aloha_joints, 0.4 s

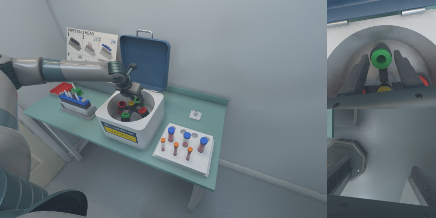R joints -5 121 25 115 -54 92 -146, 417 -436 480, 0 0 -100, 0 -100 0, 128. L joints 91 63 -105 112 63 -61 56, 643 378 156, 42 -1 -91, -3 -100 0, 52. Torso joints 764. Base. Head 21 45. Camera 130 29 691, 66 25 -71, 35 -94 0
[1.580, 1.100, -1.830, 1.951, 1.106, -1.063, 0.974, 0.41, -0.087, 2.108, 0.436, 2.002, -0.949, 1.613, -2.552, 1.00, 0.764, 0.000, 0.000, 0.000, 0.361, 0.789]

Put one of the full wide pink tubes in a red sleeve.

[1.726, 1.131, -1.807, 2.092, 1.225, -1.240, 1.098, 0.41, -0.086, 2.108, 0.438, 2.001, -0.948, 1.616, -2.552, 1.00, 0.763, 0.000, 0.000, 0.000, 0.360, 0.789]
